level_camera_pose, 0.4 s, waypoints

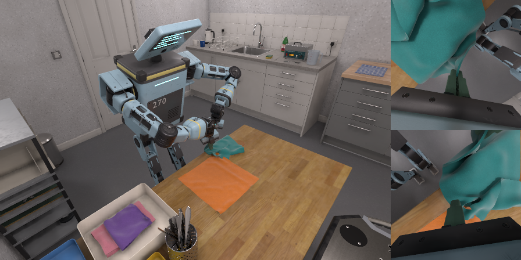R 64 846 1098, 11 98 15, 91 -16 37, 0. L 92 843 1246, -10 99 9, -96 -12 24, 3. Base. Camera 1651, -2 54 84, 100 4 0
R516712524511598515591484537000 L523711562490599509404488524003 B500500500

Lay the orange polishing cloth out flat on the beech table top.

R513719526512598517597485518000 L523711562490599509404488523000
